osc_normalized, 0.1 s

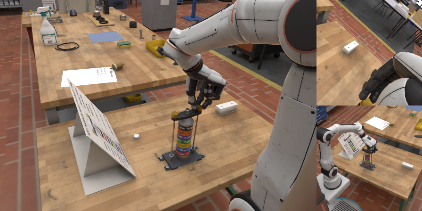R 533 -111 256, 1 0 -100, 28 -96 0, 13, tips 22 48 176, 34 79 178, 8 86 178, -14 61 79, -31 59 72. Base. Camera -100 295 725, 78 -30 -55, -34 -94 3

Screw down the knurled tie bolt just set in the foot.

[0.000, 0.000, 0.000, 0.007, 0.002, -0.120, 1.00, 0.000, 0.000, 0.000, 0.000, 0.000, 0.000, 0.000, 0.000, 0.000, 0.000, 0.000, 0.000, 0.000, 0.000, 0.000, 0.000, 0.000, 0.000]
